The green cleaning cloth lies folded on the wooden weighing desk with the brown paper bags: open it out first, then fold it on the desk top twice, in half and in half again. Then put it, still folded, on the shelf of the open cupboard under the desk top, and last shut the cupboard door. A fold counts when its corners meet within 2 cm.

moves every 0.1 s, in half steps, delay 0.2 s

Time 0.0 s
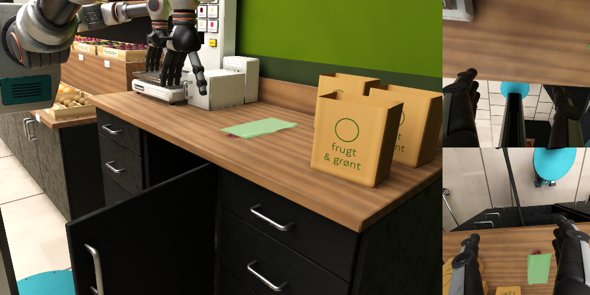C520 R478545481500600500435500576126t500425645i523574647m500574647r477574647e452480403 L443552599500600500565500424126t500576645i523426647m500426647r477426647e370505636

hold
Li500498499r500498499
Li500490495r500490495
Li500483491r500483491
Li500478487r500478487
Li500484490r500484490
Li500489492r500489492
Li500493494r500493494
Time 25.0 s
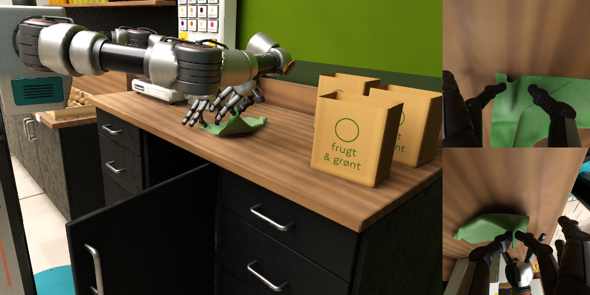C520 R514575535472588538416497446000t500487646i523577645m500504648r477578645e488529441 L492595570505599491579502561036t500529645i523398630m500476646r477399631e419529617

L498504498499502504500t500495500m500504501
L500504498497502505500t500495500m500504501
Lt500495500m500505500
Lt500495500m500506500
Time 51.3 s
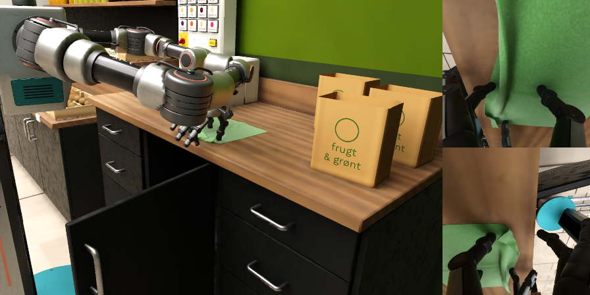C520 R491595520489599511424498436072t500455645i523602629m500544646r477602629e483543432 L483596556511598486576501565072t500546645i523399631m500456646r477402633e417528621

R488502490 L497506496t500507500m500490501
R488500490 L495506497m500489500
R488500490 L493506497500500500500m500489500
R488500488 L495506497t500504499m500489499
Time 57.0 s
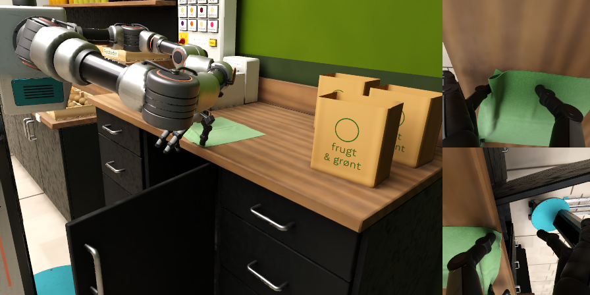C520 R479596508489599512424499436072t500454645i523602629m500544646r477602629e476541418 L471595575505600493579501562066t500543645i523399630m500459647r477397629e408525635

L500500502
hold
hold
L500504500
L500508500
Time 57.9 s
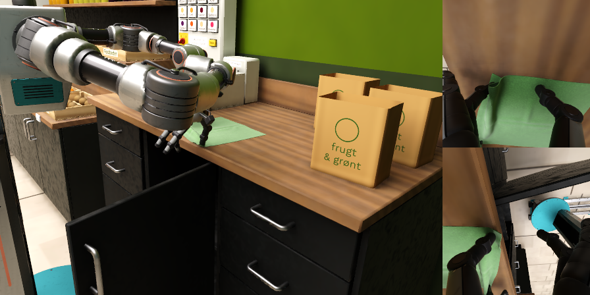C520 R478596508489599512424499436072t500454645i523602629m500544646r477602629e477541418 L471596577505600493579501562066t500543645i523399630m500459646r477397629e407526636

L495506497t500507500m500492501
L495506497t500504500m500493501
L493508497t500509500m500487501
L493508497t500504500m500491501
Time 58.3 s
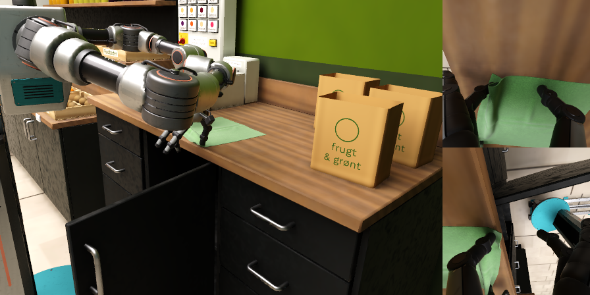C520 R478596508489599512424499436072t500454645i523602629m500544646r477602629e477541418 L470596576505600493579501562072t500547645i523399630m500457646r477397629e407526637

L493508497t500509500m500485500
L493508495t500505500m500490500
L495508495t500510499m500486499
L495508497t500506499m500492499
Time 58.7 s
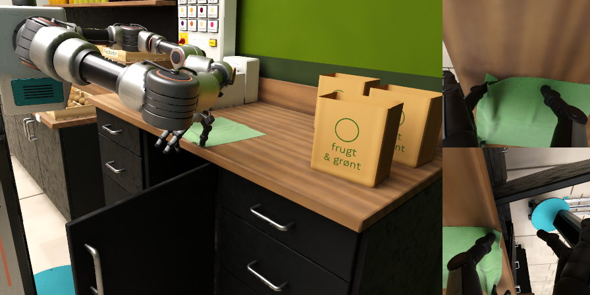C520 R478596508489599512424499436072t500454645i523602629m500544646r477602629e477541418 L469596576504600492579501562088t500554645i523399630m500448647r477397629e407526637

L495506497t500511498m500489498
L495506497t500507499m500494499
L493506497t500511499m500492499
L493504497t500507499m500496500
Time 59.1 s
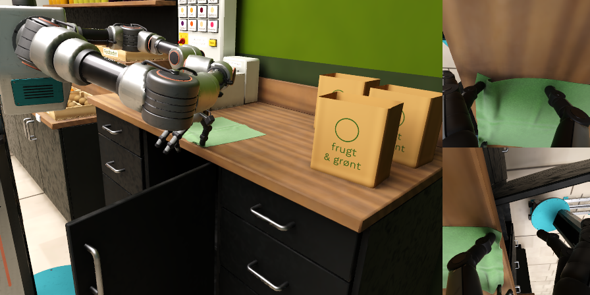C520 R479596508489599512424499436072t500454645i523602629m500544646r477602629e477541418 L468596575505600493579501562108t500562644i523399630m500436645r477397629e407526637

L495504497t500510499m500494500
L495504497m500498500
L495504497t500507500m500496501
L495502497t500503501
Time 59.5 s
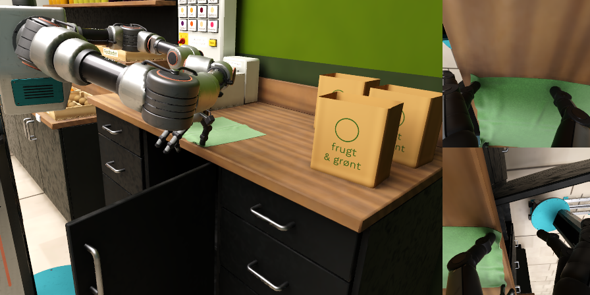C520 R479596508489599512424499436072t500454645i523602629m500544646r477602629e477541418 L466596574505600493579501562124t500571643i523399630m500429645r477397629e407526637

L495504497t500500501m500498501
Lt500498501
Lt500493503i500499499m500506502r500501501
Lt500487504i500502502m500515504r500506505
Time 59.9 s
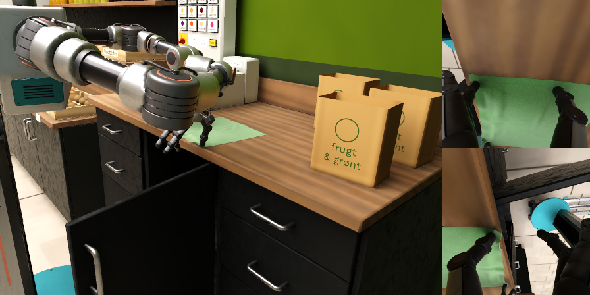C520 R479596508489599512424499436072t500454645i523602629m500544646r477602629e477541418 L465596573505600493579501562126t500574644i523399630m500428647r477397629e406526637

Lt500482505i500505504m500523505
Li500508506r500506505
Li500508506r500506505
Li500507505m500515502r500506505
Li500507504m500511501r500507505
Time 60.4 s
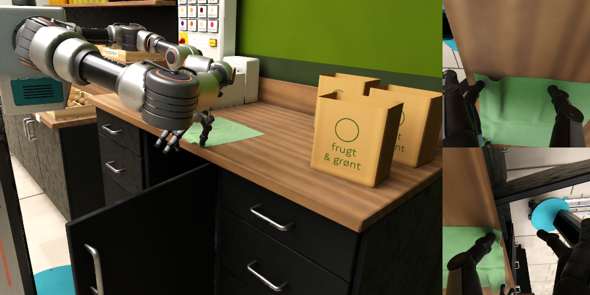C520 R478596508489599512424499436072t500454645i523602629m500544646r477602629e476541418 L465595573505600493579501562109t500565647i523403634m500438649r477402633e406525637

Lt500495500i500506504m500509501r500506504
L500512500t500498500i500501501m500504501r500502501
L498512498t500503499i500492495m500497499r500493495
L498512498t500512498i500488492m500487498r500489491
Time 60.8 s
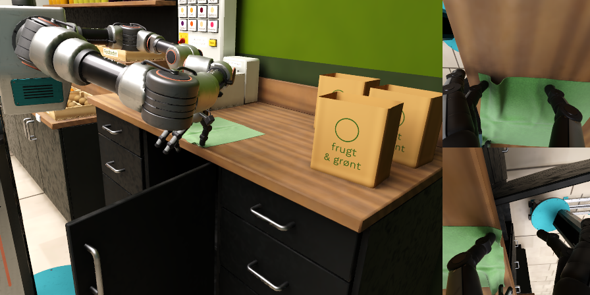C520 R478596508489599512424499436072t500454645i523602629m500544646r477602629e477541418 L465595573505600492579501562101t500561648i523412640m500442650r477410639e406525637

L495512497t500513498i500488490m500483497r500489491
Lt500515497m500482496r500492494
R502500500 Lt500512497i500494494m500488497
R500488500 L502502500t500508497i500495496m500492497
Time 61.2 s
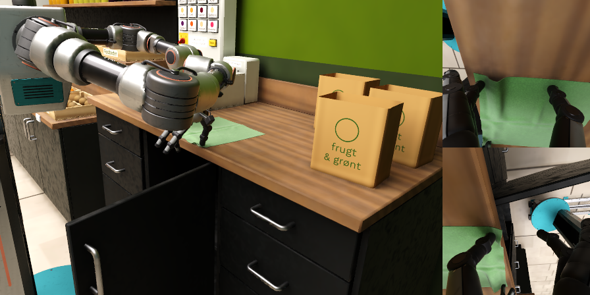C520 R478596508489599512424499436072t500454645i523602629m500544646r477602629e477541418 L465596573505600493579501562118t500569646i523403634m500433648r477402633e406525637

R498472498t500502500m500498500 L502492500t500503498m500497498
R500462502t500503500i500500501m500496500r500500501 L500482500t500491501m500509501
R505460507t500501500m500499500 L500474500t500486501m500516501
R517470522498502498500t500503500m500496500 L502472502t500486501m500515501
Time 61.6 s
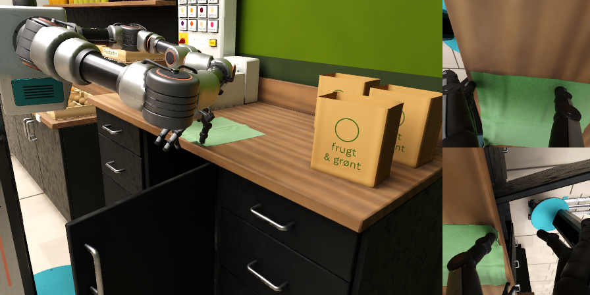C520 R478593507489599512424499436072t500454645i523602629m500544646r477602629e477540418 L465595573505600493579501562126t500579644i523400632m500422645r477397629e407525637

R532484536496504499500t500508500i500496504m500489499r500496504 L509474503t500489500m500512500
R540494547496504499500t500501500i500500499m500498500r500500499 L517480503t500492500m500512500
R542498550497502496500i500501499m500502500r500501499 L525486504500502502500t500494500m500512500
R542498550497502496500t500498500i500502498r500502498 L529488506502504502500t500494500m500512500
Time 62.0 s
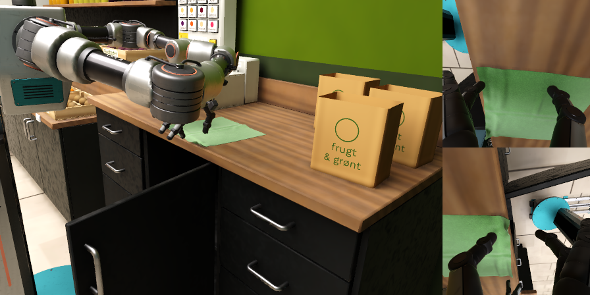C520 R482586512490599510423499437064t500457645i523602630m500539646r477602630e480539424 L466589573505600493579501562107t500564645i523399630m500439646r477397629e407522637

R542496548495504497500 L529490506t500494499m500512500
R542496548495504497500 L529492506502502500500t500493499m500505500
R542498548497504494500 L529494506t500492499m500505500
R542498546497504494500 L525494504502502500500t500491500m500504500
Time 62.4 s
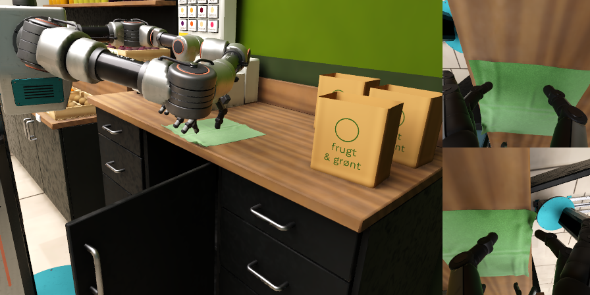C520 R492585523492599508421498438065t500458645i523603629m500540646r477603629e485540437 L472586574504600494580501560087t500557645i523399630m500452646r477397629e409521634

R537498543497504496500 L523494505t500491500
R532498538 L521494505500502500500t500501500m500503500
R530498534497502496500 L519496503500502500500t500496500i500501501m500511499r500503503
R525498529 L516496502502502500500t500499500i500499499m500501500r500500501
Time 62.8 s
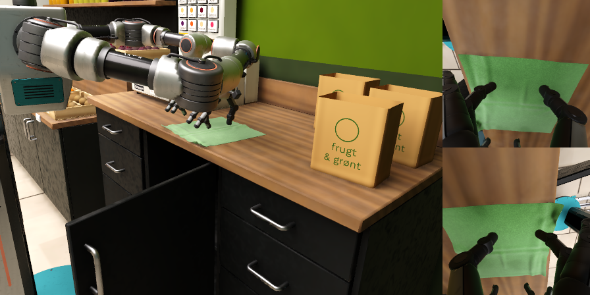C520 R501584533494600505419498441065t500458645i523603629m500541646r477603629e488539450 L477585575503600495581501559073t500549645i523399630m500458646r477397629e412520631

R517498522500502498500 L514496502t500496500m500499500
R510500513500502498500 L508498501t500496500
Lt500496500i500498498r500499499
hold
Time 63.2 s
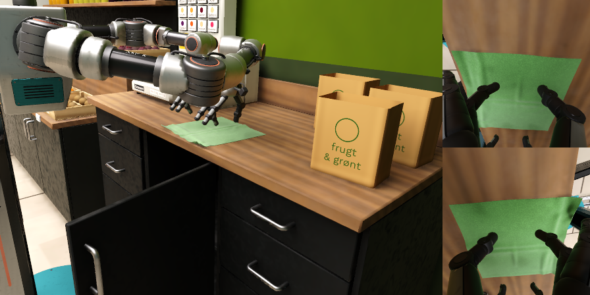C520 R507584540495600504419498442065t500458645i523603629m500541646r477603629e490538458 L481584576503600495582501558067t500547645i523399631m500462646r477398630e413520628

hold
R500512498 L500512500
R499524496 L500524498
R499528494 L499530496500502500500
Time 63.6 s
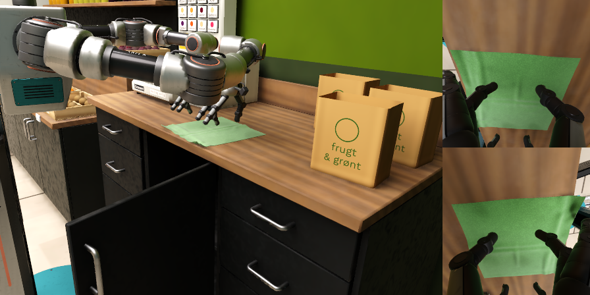C520 R507584540496600503418499442065t500458645i523603629m500541646r477603629e490538458 L482584576503600495582501558066t500543645i523399631m500460646r477399630e413520628

R497530494500502500500 L499530494
R497528496 L499528496
R500526498 L500526498
R500522498 L500524500
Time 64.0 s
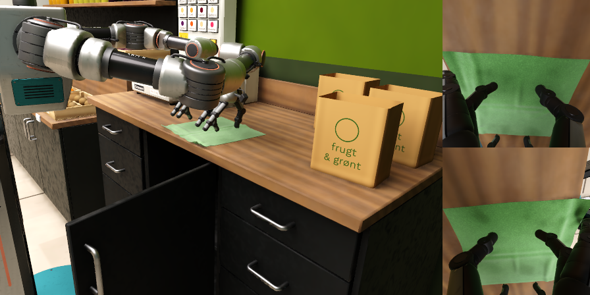C520 R507590539496600503418499443065t500458645i523603629m500541646r477603629e489540457 L481590575503600495582501557066t500543645i523399631m500460646r477399630e414523627

R500520500 L500520500
R500516500 L500514500
R500510500 L500510500
Rt500499500 L500506500
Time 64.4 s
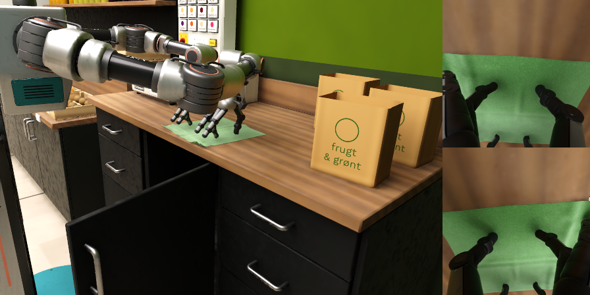C520 R507595539496600503418499443065t500458645i523603629m500541646r477603629e488543456 L481595575503600495582501557066t500543645i523399631m500460646r477399630e414526627

R500508500t500503500m500497500 Lt500497500i500498498m500503500
Rt500505500m500495500 L502506502500500502500t500495500m500505501
hold
Rt500505500 Lt500495500m500505500
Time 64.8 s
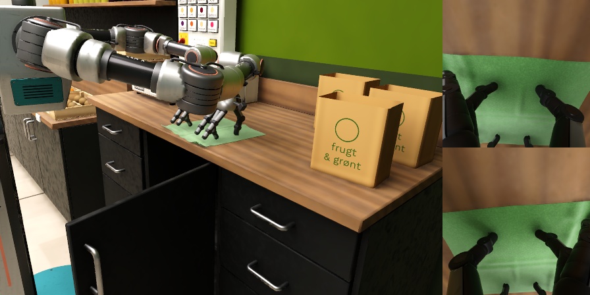C520 R507596539497600504418499443065t500458645i523603629m500541646r477603629e488543456 L481596575503600495582500557065t500543645i523399631m500460646r477399630e414527627

Rt500505500m500495500 Lt500495500m500505500
Lt500495500m500505500
Rt500505500m500495500 Lm500505500
R500508498498500502500m500495500 Lt500495500m500505500
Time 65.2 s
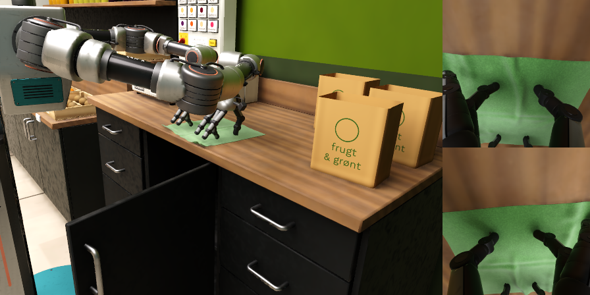C520 R506596539497600504418500443059t500460645i523603629m500537646r477603629e488543456 L481596575502600495582501557058t500540645i523400631m500464646r477399630e414527626

Rt500505500 L500506502498500502500t500495500m500505500
Rm500496500 Lt500495500m500505500
R502506500497500505500t500505501m500496501 Lt500495500m500505500
Rm500496501 L500506500t500495500m500505500
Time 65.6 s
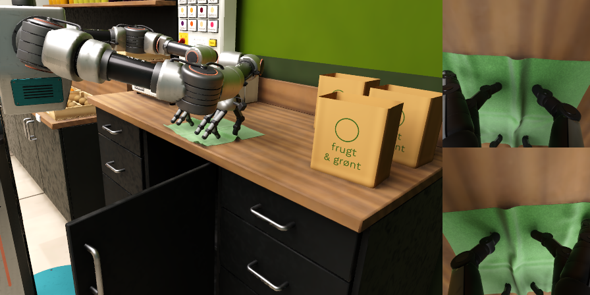C520 R506596539497600504418499443052t500462645i523603629m500532646r477603629e488543456 L481596575502600495582501557051t500537645i523400631m500468646r477399630e414527626

Rt500505500m500496500 L500506500499500504500t500495500m500504500
Rt500505500m500495500 Lt500495500m500504500
Rt500505500m500495500 Lt500495500m500504500
R500506498497500505500t500505500m500495500 L500506500498500502500t500495500m500504500
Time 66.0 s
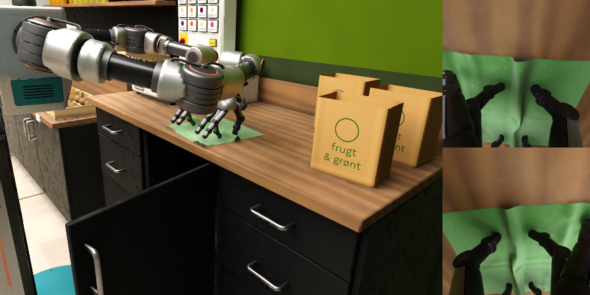C520 R507595539496600503418498443046t500464645i523603629m500528647r477603629e488543457 L481596575502600495582502557043t500534645i523400631m500473646r477399630e414527626

Rt500505500m500495500 L500504500497500505500t500495500m500504500
R500508500497500505500t500505500m500495500 Lt500495500m500504500
R500506500t500505500m500495500 Lt500495500m500504500
R500506498497498505500t500505500m500495500 L500504500499500504500t500495500m500504500
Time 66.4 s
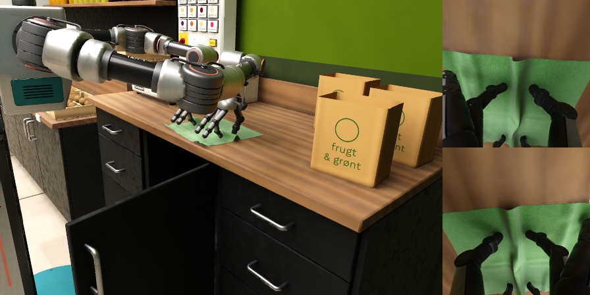C520 R507595539495600503418497443038t500468645i523603629m500523647r477603629e488543457 L481595575501600494582503557036t500531645i523400631m500478646r477399630e414527626

Rt500505500m500495500 L500504500497500505500t500495500m500504500
R500506500497500505500t500505500m500495500 Lt500495500m500504500
Rt500505500m500495500 L500504498499500504500t500495500m500504500
R500506498497500505500t500505500m500495500 L500504498499500504500t500495500m500504500
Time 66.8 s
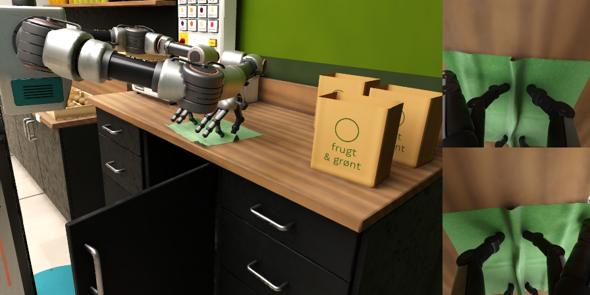C520 R507595539493600502418495442029t500471645i523603629m500517647r477603629e489543458 L482595575499600493582505557027t500527645i523400631m500482646r477399630e414527626

Rt500505500m500495500 L500504500497502505500t500495500m500504500
Rt500505500m500495500 Lt500496500m500504500
R500506500498500502500t500504500m500495500 Lt500496500m500504500
Rt500504500m500495500 Lt500496500m500504500
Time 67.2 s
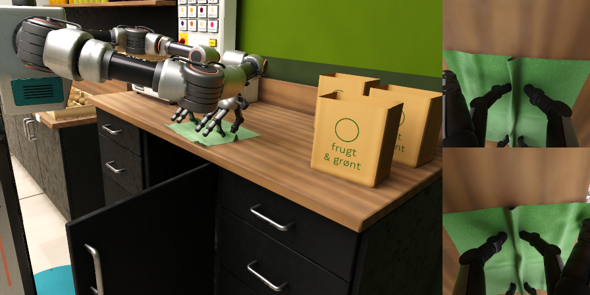C520 R507595539491600501418493443019t500476645i523603629m500512647r477603629e489543459 L481595575497600492582507556018t500522645i523400631m500486646r477399630e415528625

Rt500504501m500495500 Lm500504500
Rm500494500 L500502498t500496500m500504500
R500504498t500504501m500494500 Lm500505500
Rt500504500 Lt500497501m500505500
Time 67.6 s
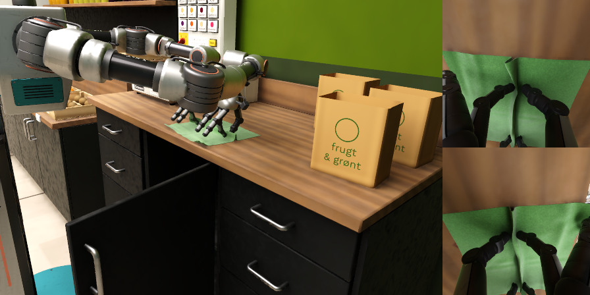C520 R507595539491600500418493443009t500480644i523603629m500507647r477603629e489543459 L481595575497600491582508556009t500518644i523400631m500491646r477399630e415528625

R500504500t500505500 Lt500497501m500505500
Rt500505500 Lt500496501m500505500
Rt500505500m500498499 Lt500496500m500504500
Rt500501500 Lt500495500
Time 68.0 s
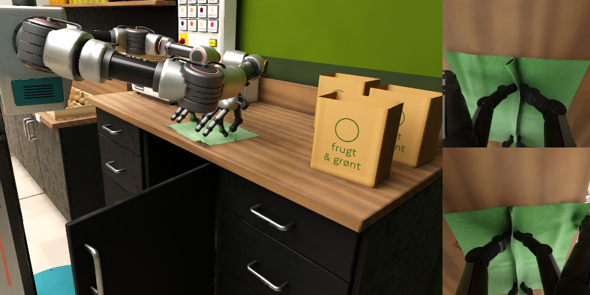C520 R507595539491600500418492443000t500484645i523603629m500502647r477603629e489543459 L481595575496600491582508556001t500514645i523400631m500496647r477399630e415528625

R500504498t500505498i500498502m500490495r500498502 L500502500t500498500m500503499
Rt500509496i500494505m500483492r500494505 Lt500494497i500499499m500510495r500500499
Rt500513495m500479489 L500502498500498500500t500489495i500502502m500518491r500503502
R500498500503500495500i500494505r500494505 L500498498503498495500t500486493i500506504m500522488r500506505
R500494498505500491500t500512495i500495504m500481489r500495504 L500494500507500491500t500486494i500505504m500521489
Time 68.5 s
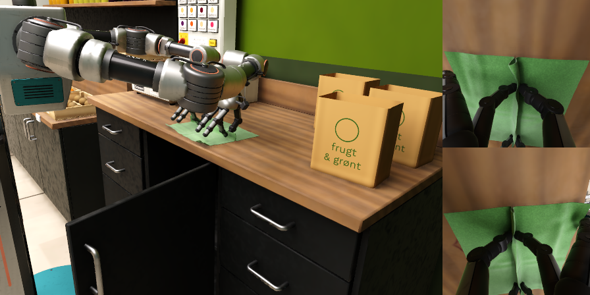C520 R507595539491600500418492443000t500485645i523600632m500502647r477600632e489543459 L481595575496600491582508556000t500513646i523400631m500496648r477400631e415528625

R500496498503500493500t500506497i500499501m500491494r500498501 L500494500505500493500t500493496i500502502m500510493r500498499
R498498500502500498500t500494499i500504497m500511498r500504497 Lt500506499i500496497m500491498r500496497
Rt500486500i500507494m500524500r500508494 Lt500515499i500493494m500478499
Rt500484500i500506495m500527500 L500500500t500518500i500496496m500475500r500495495
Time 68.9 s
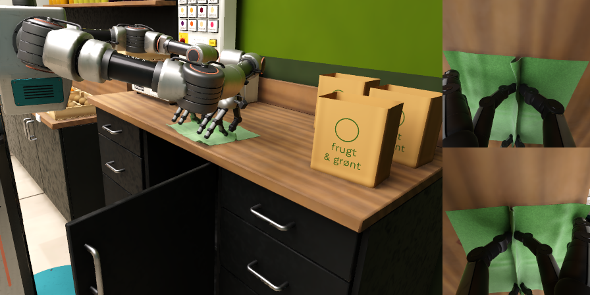C520 R506594539495600503418497443000t500485645i523595635m500502647r477595636e489542457 L481594575501600494582502557000t500513645i523404635m500496647r477405636e414526626

Ri500503497m500520501 Lm500480501r500495496
Rt500494500i500504497m500509500 Lt500507500i500496496m500491500
Rr500502498 Li500496496
R500500500 Li500493494r500496496
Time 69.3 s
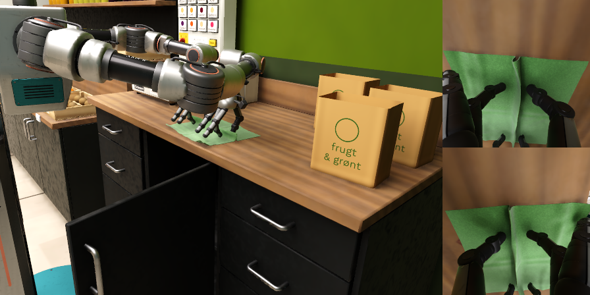C520 R506594539495600503418497443038t500472645i523600631m500527647r477601631e489542457 L481594575501600494582502557038t500528645i523403634m500473647r477402633e414526626

R498500498i500501499 L498500498r500497497
R495500497 L495500497i500496496
R495500497 L496500499r500496497
hold
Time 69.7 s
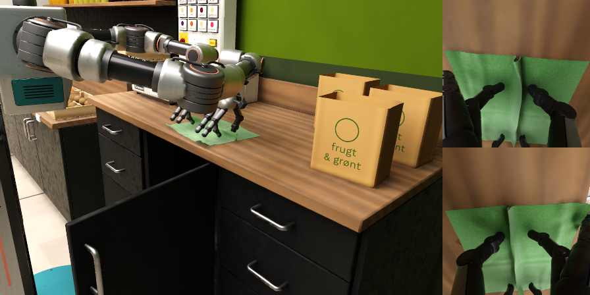C520 R506594539495600503418497443040t500471645i523603629m500528647r477601631e489542457 L481594574501600494582502557040t500529645i523398630m500472646r477400631e414526626

Lr500497497
Lr500499499
L500502500
R498504498 L502504502
R497506496 L505508503
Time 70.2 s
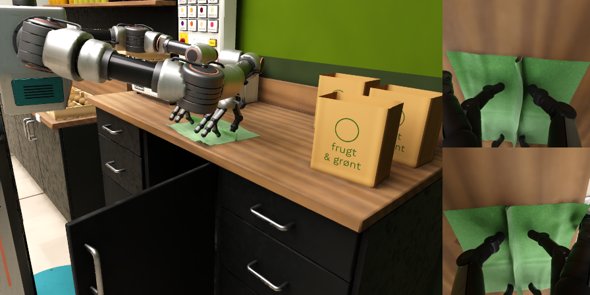C520 R506594538495600503418497443040t500471645i523603629m500528647r477601631e489542456 L481594574501600494582502557040t500529645i523398629m500472646r477397629e414526627

R498508498 L505508503
R500508500 L502508502502500498500
R500506500 L500506500
Rt500502500m500497500r500502498 L500504500500500500500t500498500m500502500
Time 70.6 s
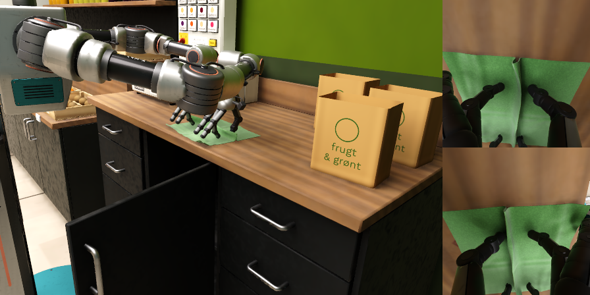C520 R505595538495600503418497443040t500471645i523603629m500528647r477601631e488543456 L481595575501600494582502557040t500529645i523398629m500472646r477397629e414527626

R500506500t500505500m500495500 Lt500496500m500504500
Rm500495500
Rm500495500r500502498 Lt500496500m500504500
Rt500505500m500495500 Lt500496500m500504500
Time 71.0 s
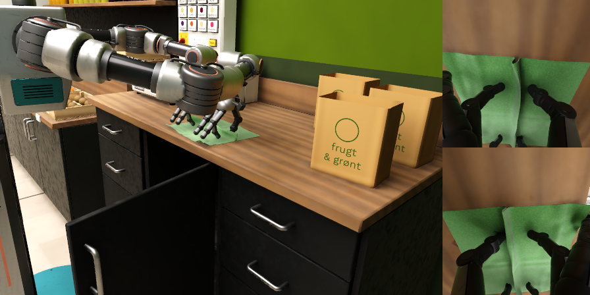C520 R505595538496600503418498443037t500471645i523603629m500526647r477601631e488543456 L481596575502600495582501557038t500529645i523398629m500473646r477397629e414527626

Rm500495500 L500504500498500502500t500496500m500504500
Rt500504500m500495500 Lt500496500m500504500
Rt500504500m500495500 Lt500496500m500504500
Rt500504500m500495500 Lm500504500
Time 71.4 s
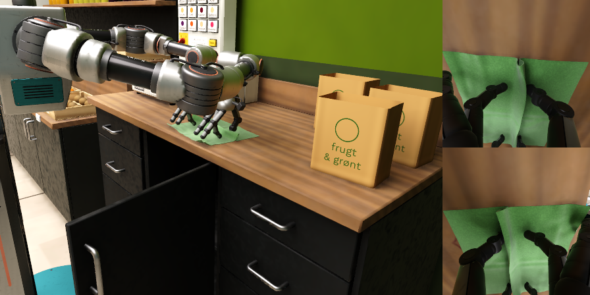C520 R505596538496600503418498443027t500476645i523603629m500520647r477600631e488543456 L481596575502600495582502557030t500525644i523398629m500478646r477397629e414527626

R500506498498500502500t500504501m500495500 Lt500496500m500504500
Rt500504501m500495500 Lm500504500
Rt500504501m500495500 Lt500497500m500504500
Rt500505500m500495500 Lt500497500m500504500
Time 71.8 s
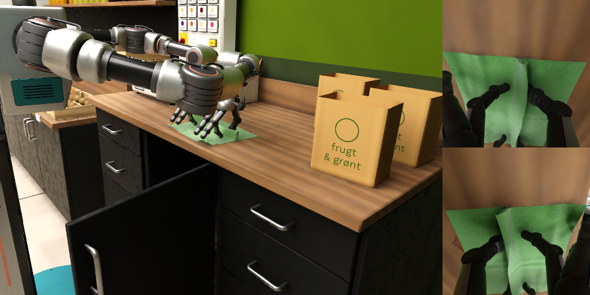C520 R505596538495600503418498443018t500479644i523603629m500515647r477600631e488543456 L481596575502600494582502557022t500522644i523398629m500482646r477397629e414527626

Rt500505500m500495500 L500502500498500502500t500497500m500504500
R502506500498500502500t500505500m500494500 Lt500497501m500504500
Rt500505500m500494500 Lt500497501m500504500
Rt500505500m500494500 Lt500497500m500504500
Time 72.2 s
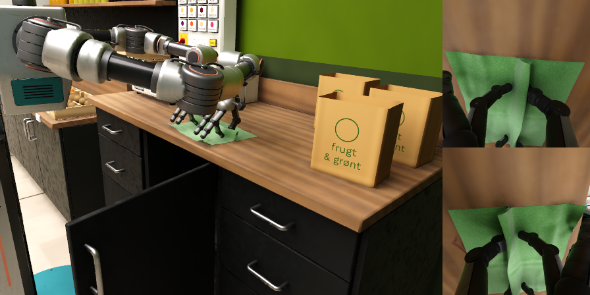C520 R505595538495600503418498443009t500483645i523603629m500510647r477600631e488543456 L481596575501600494582502557015t500519644i523398629m500486646r477397629e414527626

Rt500505500m500494500 Lt500496500m500505500
Rt500505500 Lt500495500m500505500
R500506498t500503499i500499501m500494497r500502498 Lm500505500
Rt500509496i500495504m500486493r500499500 Lt500496500m500505500
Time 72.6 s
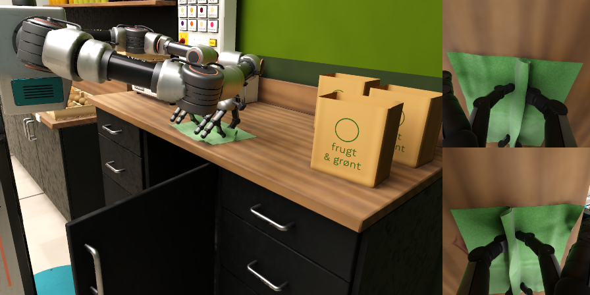C520 R505595538495600503418497443000t500487645i523603629m500505648r477600631e488543456 L481595575501600494582503557008t500516645i523398629m500491646r477397629e414527626

Rt500514494i500494505m500479489r500496503 Lt500495500m500505500
Rt500514494i500494505m500479489r500494505 Lm500505500
Ri500494505r500495504 Lt500495500m500506500
Ri500494505r500496502 Lt500496499m500506498r500501501
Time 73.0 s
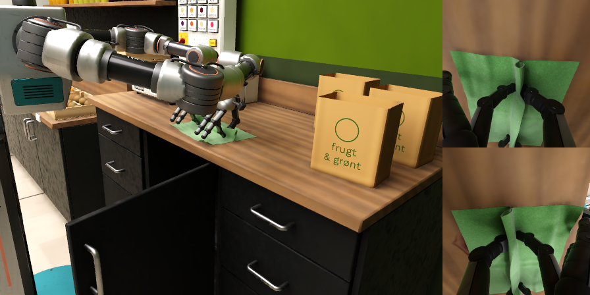C520 R505595538495600503418497443000t500487645i523599632m500504648r477597634e488543456 L481595575501600494582503557001t500513645i523398629m500494647r477397629e414527626

R500502500i500493505r500497502 L500500500t500491496i500503502m500513493r500504504
R500498500500500500500 L500498500502500500500t500488495i500504503m500516491r500506505
R500496500t500508496i500499500m500488493r500503498 L502496500t500494496i500502502m500509494r500504503
Rt500498499i500508494m500504498r500508494 Lt500503499i500499500m500495498r500499499
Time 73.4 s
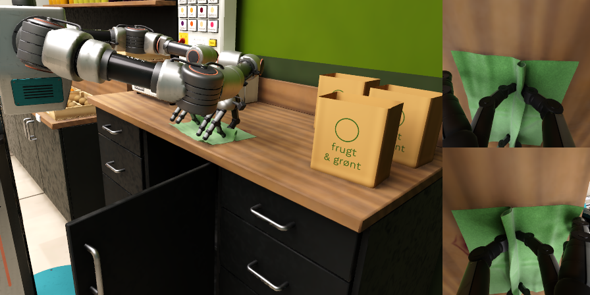C520 R505595538495600503418497443000t500487645i523593637m500504648r477590639e488543456 L481595575501600494582503557000t500513646i523398629m500495648r477398629e414527627

Rt500490500i500511491m500516499r500512490 Lt500510499i500497498m500485499r500496496
Rt500489500i500511491m500518499r500508493 Lt500512500m500483500r500496496
Rt500490500r500507494
Rt500495500m500507500 Lt500505500i500499499m500493500
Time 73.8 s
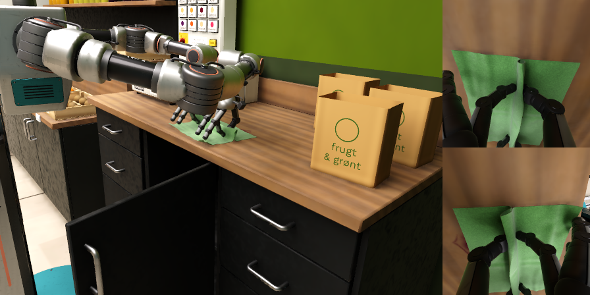C520 R505595538495600503418497443004t500486645i523596635m500508646r477596635e488543456 L481595575501600495582502557005t500514645i523399630m500492646r477400631e414526626

Lm500498500r500499500
hold
hold
R493502495502502498500 L495502497500502498500
